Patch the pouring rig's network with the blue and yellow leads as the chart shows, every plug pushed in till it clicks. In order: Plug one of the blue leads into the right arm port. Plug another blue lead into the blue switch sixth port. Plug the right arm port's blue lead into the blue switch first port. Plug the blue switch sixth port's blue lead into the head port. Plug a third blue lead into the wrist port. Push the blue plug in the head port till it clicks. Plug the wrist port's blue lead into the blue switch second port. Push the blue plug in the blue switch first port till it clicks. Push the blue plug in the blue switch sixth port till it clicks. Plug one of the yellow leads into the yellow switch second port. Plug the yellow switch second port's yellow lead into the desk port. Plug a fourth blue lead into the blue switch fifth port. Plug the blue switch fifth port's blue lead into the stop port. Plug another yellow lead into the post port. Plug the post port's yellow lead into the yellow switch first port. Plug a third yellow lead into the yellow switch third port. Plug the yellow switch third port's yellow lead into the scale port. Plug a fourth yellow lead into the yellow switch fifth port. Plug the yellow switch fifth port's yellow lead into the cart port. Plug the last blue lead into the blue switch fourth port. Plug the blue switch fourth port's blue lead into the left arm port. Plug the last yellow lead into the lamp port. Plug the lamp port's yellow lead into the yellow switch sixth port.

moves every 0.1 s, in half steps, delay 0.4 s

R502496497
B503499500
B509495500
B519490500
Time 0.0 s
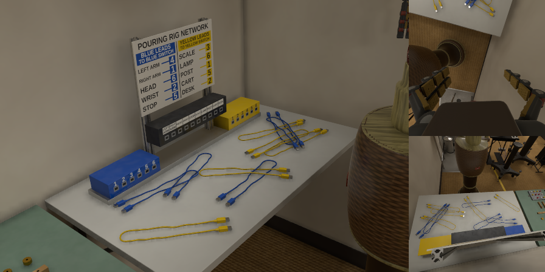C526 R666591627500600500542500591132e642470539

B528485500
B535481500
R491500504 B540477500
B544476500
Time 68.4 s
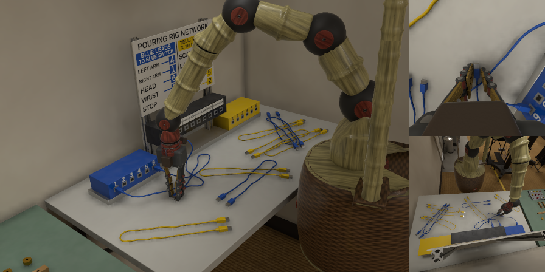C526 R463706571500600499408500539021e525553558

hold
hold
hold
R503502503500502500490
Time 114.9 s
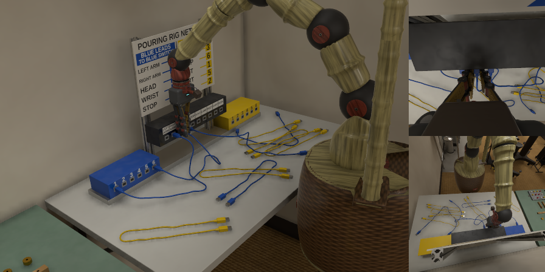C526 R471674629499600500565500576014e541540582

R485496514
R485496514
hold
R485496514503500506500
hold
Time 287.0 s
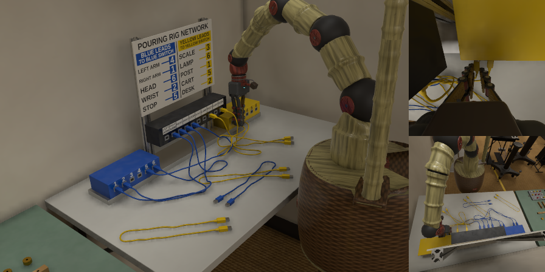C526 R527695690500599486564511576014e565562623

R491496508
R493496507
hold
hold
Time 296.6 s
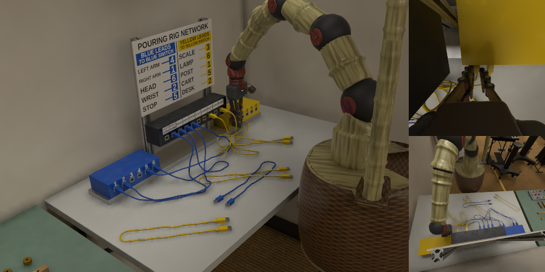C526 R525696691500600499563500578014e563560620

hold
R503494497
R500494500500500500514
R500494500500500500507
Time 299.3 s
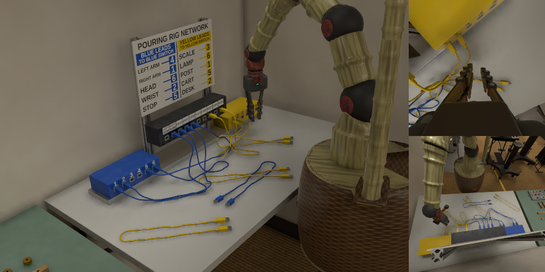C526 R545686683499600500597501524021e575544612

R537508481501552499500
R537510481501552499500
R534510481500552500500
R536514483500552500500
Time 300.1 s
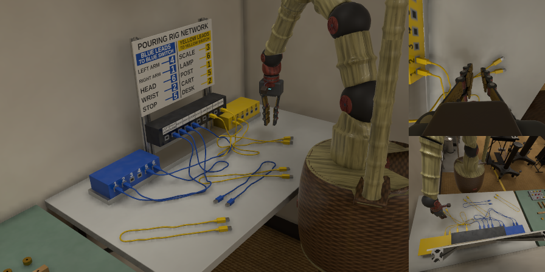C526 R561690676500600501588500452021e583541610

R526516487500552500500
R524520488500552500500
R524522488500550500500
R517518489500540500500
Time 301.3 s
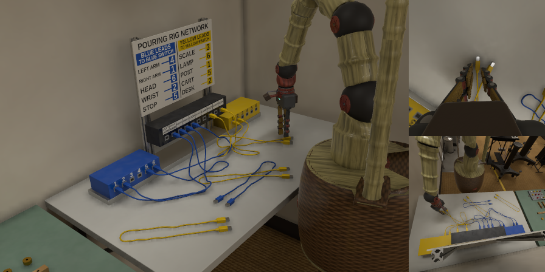C526 R574700670501600500521500402021e588544613

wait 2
R504500499500508500503
R507506502500516500500
R507512502
R503514500500506500500
R500514497
R499510499
R500504500
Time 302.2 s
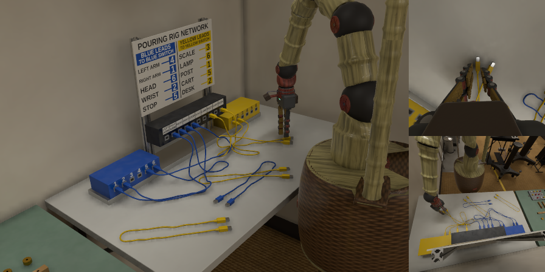C526 R575701670501600500516500401021e588545614

Re500500511
R503494500
R503492500
hold
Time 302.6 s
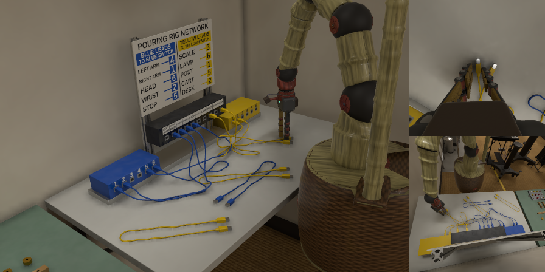C526 R575705671501600500513500401024e588547616

R500492500
hold
R500492500
hold
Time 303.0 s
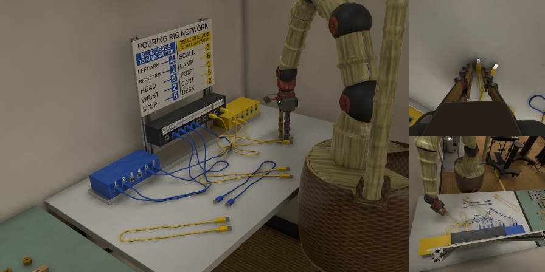C526 R575704671501600500513500401024e588547616

R501492501
hold
R501492501
R501494501
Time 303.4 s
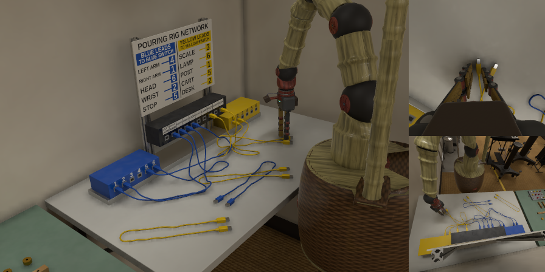C526 R575704672501600500513500401024e588547616

R500494503
R499496501
R499496501
R500496503
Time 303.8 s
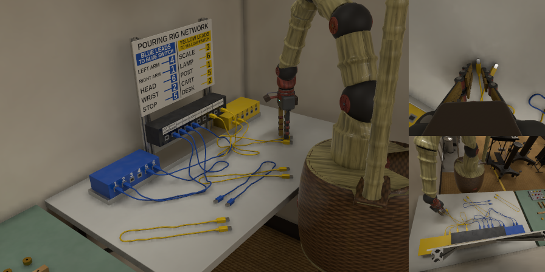C526 R575703672501600500513500401024e588547616

hold
R501498501
hold
hold
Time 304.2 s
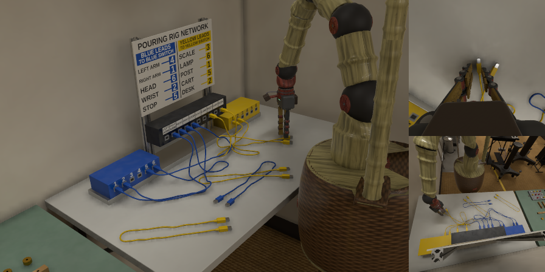C526 R575702673501600500513500401024e588547616

R502494496501500501494
R502490493
R500490489
R500494486500500500504
R499498484
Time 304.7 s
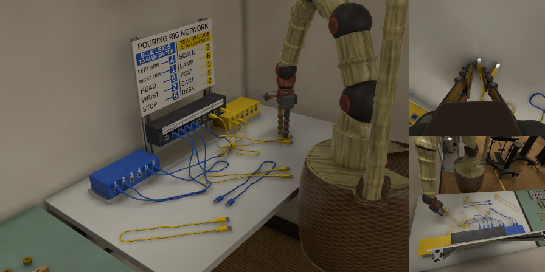C526 R575702673501600500513500401024e588547616

R500498486
R499498490
R500500494
R500502497
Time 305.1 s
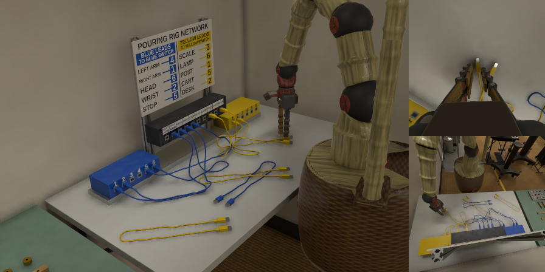C526 R575702672500600500513500401019e588545615

R501504499
R501500501
R500498503
R500498503
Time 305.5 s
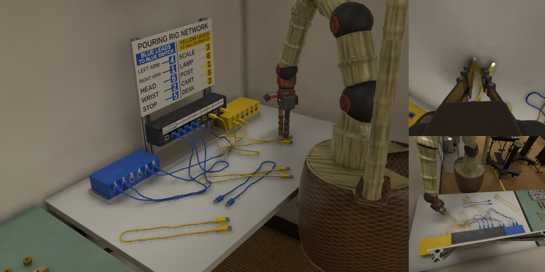C526 R575702670500600500513500401018e588545615

R500498503
R501498504
R501498504
R501500504
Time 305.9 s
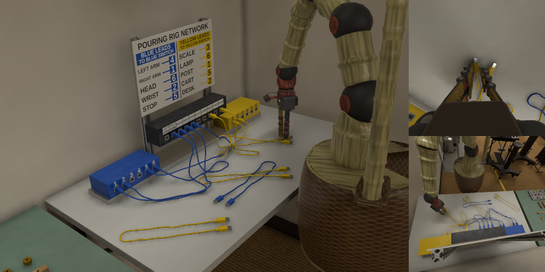C526 R574703671500600500513500401018e588546615

R500502506
hold
hold
hold
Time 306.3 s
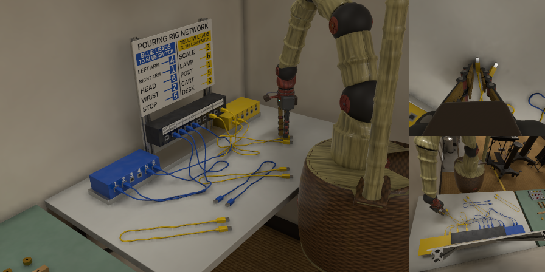C526 R574703672500600500513500401018e588547616

R500498500
R501494499
R502492493
R503492486
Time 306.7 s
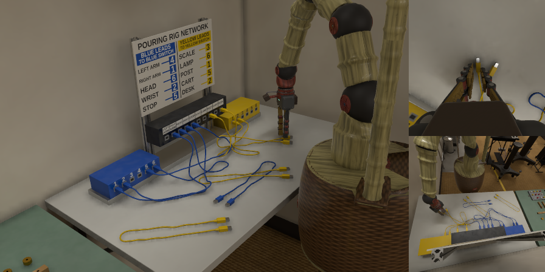C526 R574703672500600499513499401018e588547617

R502492482
R502496482
R500500489
R502502496
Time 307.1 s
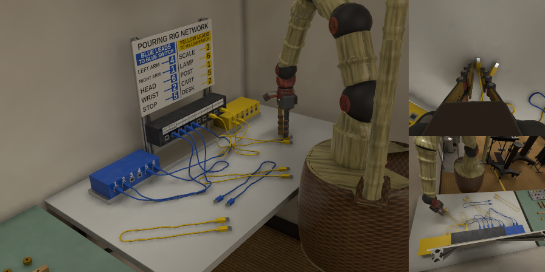C526 R574702672500600499513499401018e588546616

R501504499
R501504499
R501504499
R501504501
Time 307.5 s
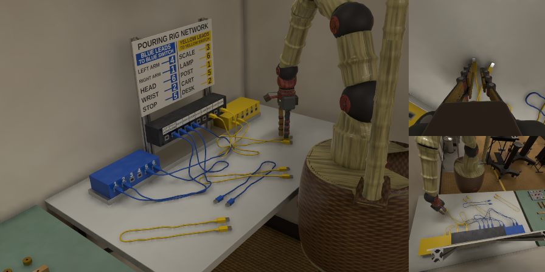C526 R575702670500600500513500401018e588545615

R501504504
R501504504
R500504503
R501504501
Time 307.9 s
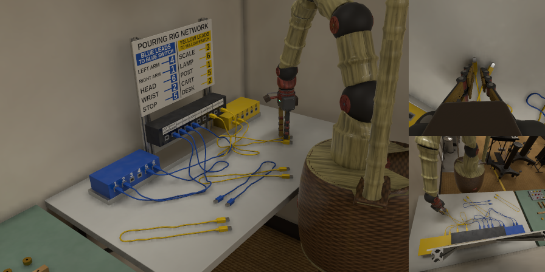C526 R575703670500600500513500401017e588546615

R501504501
R500504503
R501504501
hold
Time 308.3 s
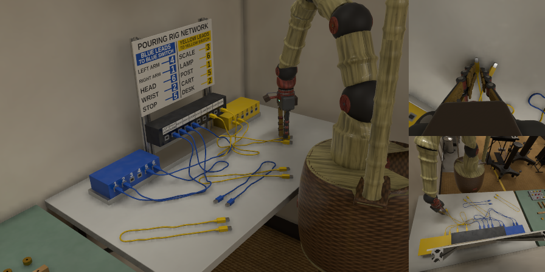C526 R574703672500600500513500401017e588547616

hold
hold
hold
R502500496
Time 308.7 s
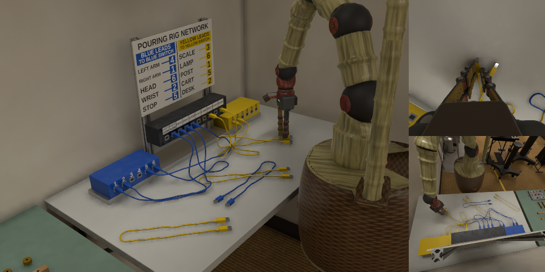C526 R574703672500600500513500401017e588547616

hold
hold
hold
hold
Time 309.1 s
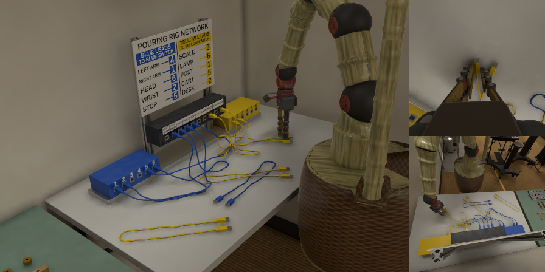C526 R574704673500600500513500401018e588547617

hold
hold
hold
hold
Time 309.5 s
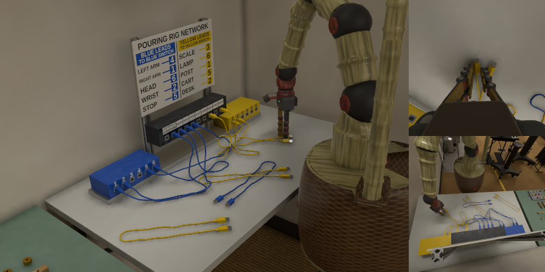C526 R574704673500600500513500401018e588548617

hold
hold
hold
hold
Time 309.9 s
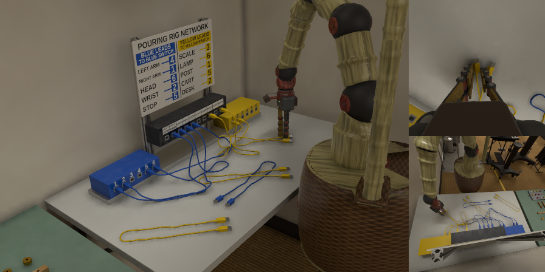C526 R574704673500600500513500401018e588548617

hold
hold
R501498499
R500500500
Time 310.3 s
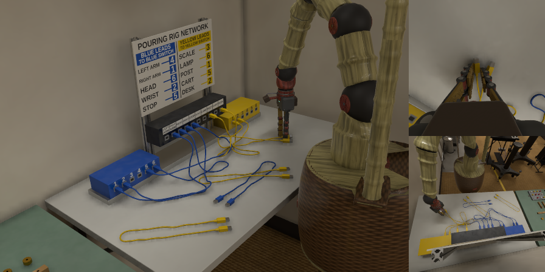C526 R574704673500600500513500401018e588548617

R501502501
R500502503
R500502503
R499502501
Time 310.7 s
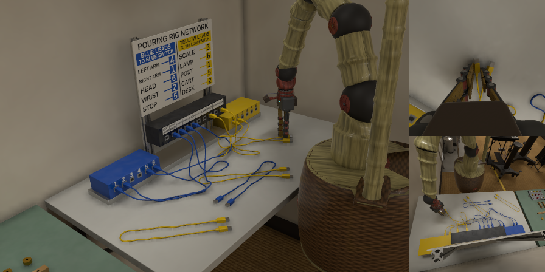C526 R574704673500600500513500401018e588548617

hold
R497500500
R496498498
hold
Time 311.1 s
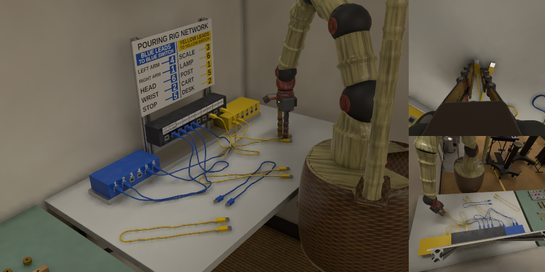C526 R574705674500600500513500401018e587549618

hold
R500496497500500500491
R500496497500500500490
hold
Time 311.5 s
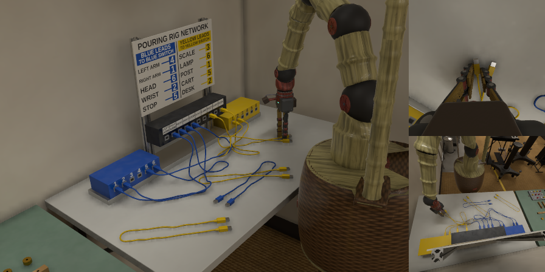C526 R574706674500600500513500401018e587549618

hold
hold
hold
hold
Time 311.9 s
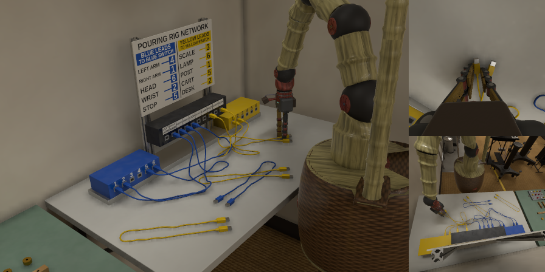C526 R573706674500600500513500401018e587549618

hold
hold
hold
hold
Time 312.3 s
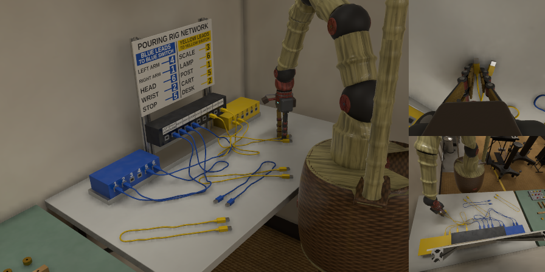C526 R573706674500600500513500401014e587549618

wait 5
R500496497500500500514
R500496497500500500504
hold
R501496499
hold
hold
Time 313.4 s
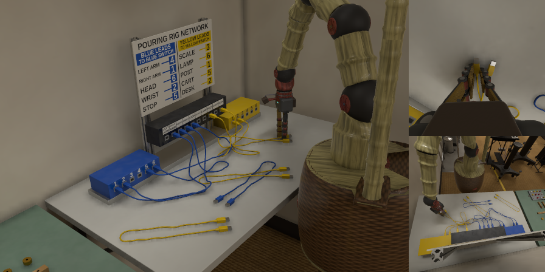C526 R573706674500600500513500401014e587549618

R500496497
R497496497
R494498497500500500490
R497498497
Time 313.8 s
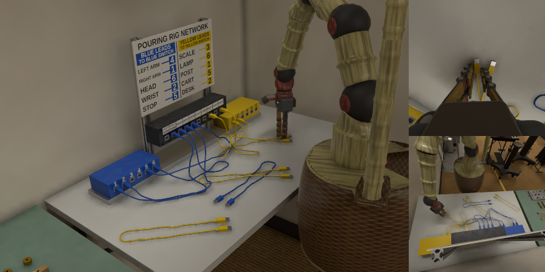C526 R573706674500600500513500401018e587549618

hold
hold
hold
hold
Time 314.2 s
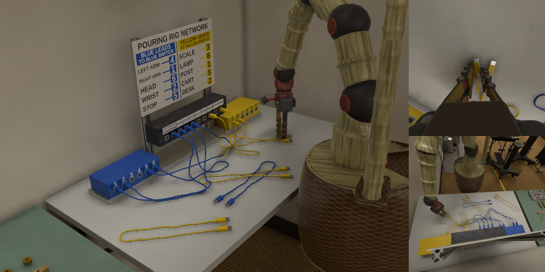C526 R573706674500600500513499401015e586549618

hold
hold
hold
hold
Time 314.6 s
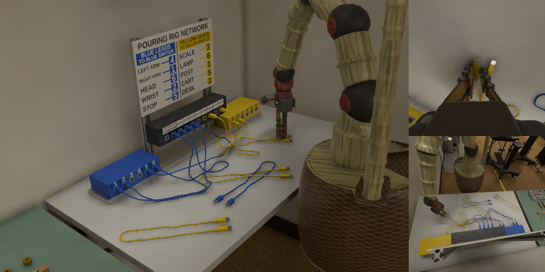C526 R572706674500600499513499401014e586550618

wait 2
R500486506503494500500
R498474516503486500500
R495468527500474500500
R494470528499468499500
R492478527500464500500
R492482524500462500500
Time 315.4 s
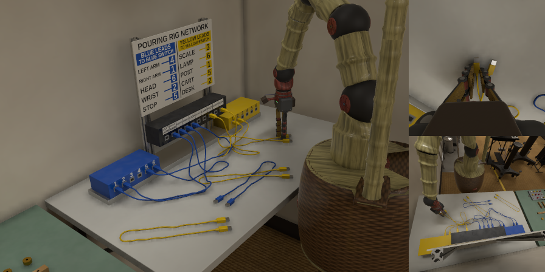C526 R572705675500600500516500401014e586549618

R492484521500462500500
R492486518500464500500
R491490514501464501500
R491492514501462501500
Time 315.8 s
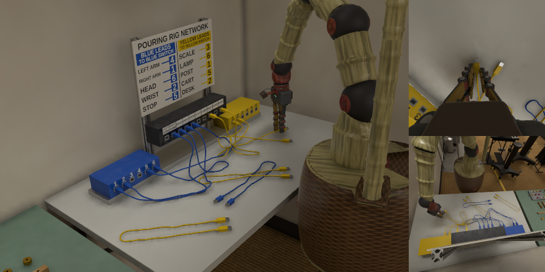C526 R571700681501600500538500407014e586548618

R490490512500462500500
R488490514500462500500
R488490514500464500500
R488492511500464500500
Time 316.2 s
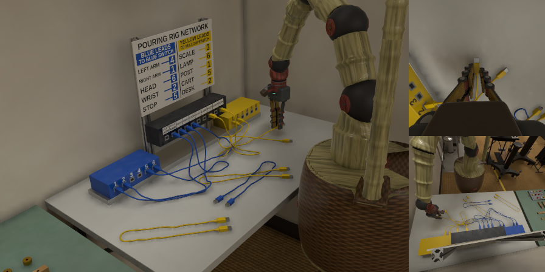C526 R569698685500600500561500420014e586549619

R488492511501462501500
R487492512501462501500
R488492511500464500500
R487492510500464500500
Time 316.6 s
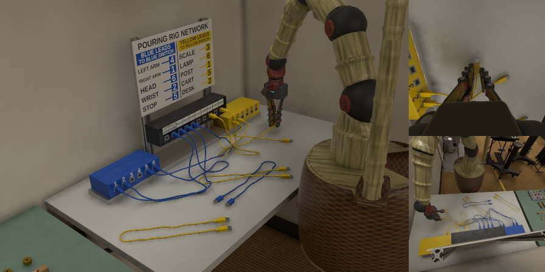C526 R566697688500600500579500439014e585550620

R487492510500462500500
R486492511500462500500
R486494511500462500500
R486494511501464501500
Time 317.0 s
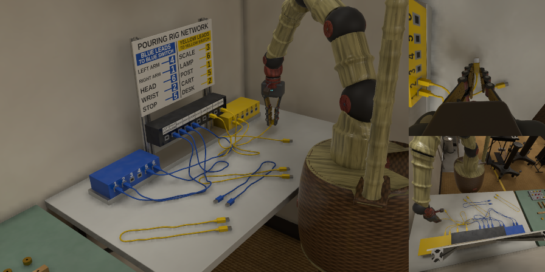C526 R563696691500600500593500462014e583551621

R486494508501464501500
R484494507500462500500
R484496504500462500500
R483496505500462500500
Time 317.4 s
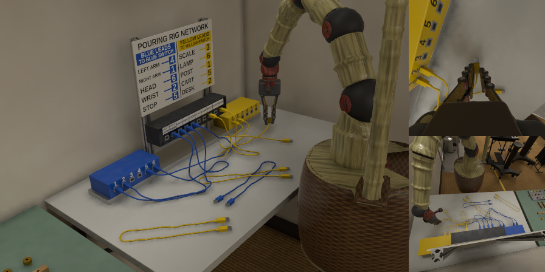C526 R560696694500600500599500488014e582552622

R484496504501464501500
R483496502501464501500
R484496498500462500500
R484496498501462499500
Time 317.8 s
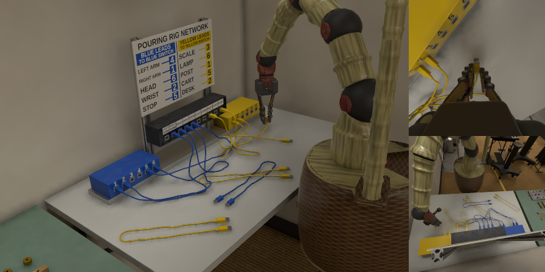C526 R557696695500600500599500512014e580554622

R483496500501462499500
R482496501500464500500
R477496502500464500500
R472498505500464500500
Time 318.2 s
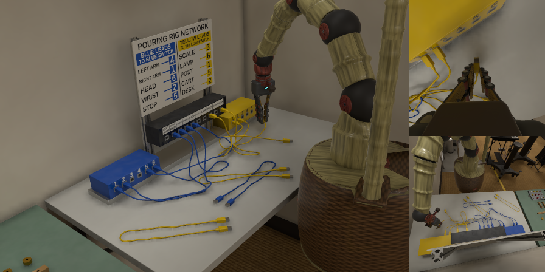C526 R553696696500600500591500540014e578555623

R464498515501466501500
R460496524501472501500
R465496525500480500500
R474496519500490500500
